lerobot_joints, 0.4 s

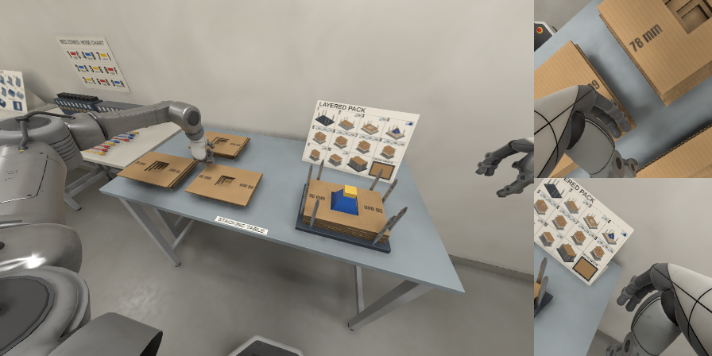R joints 57 102 -51 128 70 -58 59, 581 -433 264, 8 1 -100, 99 -8 8, 56, tips 13 15 134, 26 87 135, 7 87 135, -11 43 71. L joints 70 73 -73 73 -87 67 13, 729 436 106, 79 -4 -61, 61 -3 79, 38, tips 14 -24 134, 26 -77 135, 6 -78 135, -11 -43 72. Torso joints 698. Base. Head 14 41. Camera 136 21 554, 73 19 -66, 25 -97 0
{"right_j1.pos": 57.2, "right_j2.pos": 102.2, "right_j3.pos": -51.0, "right_j4.pos": 127.8, "right_j5.pos": 70.3, "right_j6.pos": -58.1, "right_j7.pos": 58.6, "right_grip.pos": 54, "right_thumb_x.pos": 12.7, "right_thumb_y.pos": 14.6, "right_thumb_z.pos": 133.8, "right_index_x.pos": 25.7, "right_index_y.pos": 86.8, "right_index_z.pos": 135.4, "right_middle_x.pos": 7.0, "right_middle_y.pos": 86.9, "right_middle_z.pos": 135.2, "right_ring_x.pos": -10.7, "right_ring_y.pos": 43.4, "right_ring_z.pos": 70.8, "left_j1.pos": 69.8, "left_j2.pos": 72.6, "left_j3.pos": -73.3, "left_j4.pos": 73.1, "left_j5.pos": -87.3, "left_j6.pos": 66.6, "left_j7.pos": 12.6, "left_grip.pos": 36, "left_thumb_x.pos": 14.2, "left_thumb_y.pos": -23.8, "left_thumb_z.pos": 134.2, "left_index_x.pos": 26.0, "left_index_y.pos": -77.4, "left_index_z.pos": 135.0, "left_middle_x.pos": 6.4, "left_middle_y.pos": -78.0, "left_middle_z.pos": 135.0, "left_ring_x.pos": -10.5, "left_ring_y.pos": -43.1, "left_ring_z.pos": 71.5, "t1.pos": 697.7, "forward.pos": 0.0, "left.pos": 0.0, "turn_left.pos": 0.0, "pan.pos": 14.3, "tilt.pos": 41.3}

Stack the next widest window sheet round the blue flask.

{"right_j1.pos": 57.2, "right_j2.pos": 102.4, "right_j3.pos": -50.9, "right_j4.pos": 127.9, "right_j5.pos": 70.4, "right_j6.pos": -58.1, "right_j7.pos": 58.6, "right_grip.pos": 54, "right_thumb_x.pos": 13.0, "right_thumb_y.pos": 14.8, "right_thumb_z.pos": 133.8, "right_index_x.pos": 25.7, "right_index_y.pos": 86.8, "right_index_z.pos": 135.6, "right_middle_x.pos": 6.9, "right_middle_y.pos": 86.3, "right_middle_z.pos": 135.3, "right_ring_x.pos": -10.7, "right_ring_y.pos": 43.4, "right_ring_z.pos": 70.5, "left_j1.pos": 69.4, "left_j2.pos": 67.1, "left_j3.pos": -72.0, "left_j4.pos": 54.4, "left_j5.pos": -84.1, "left_j6.pos": 67.2, "left_j7.pos": -1.7, "left_grip.pos": 36, "left_thumb_x.pos": 13.9, "left_thumb_y.pos": -24.2, "left_thumb_z.pos": 133.7, "left_index_x.pos": 25.8, "left_index_y.pos": -78.1, "left_index_z.pos": 134.7, "left_middle_x.pos": 6.4, "left_middle_y.pos": -78.1, "left_middle_z.pos": 135.0, "left_ring_x.pos": -10.6, "left_ring_y.pos": -43.1, "left_ring_z.pos": 71.6, "t1.pos": 697.7, "forward.pos": 0.0, "left.pos": -0.2, "turn_left.pos": 0.0, "pan.pos": 14.2, "tilt.pos": 41.4}
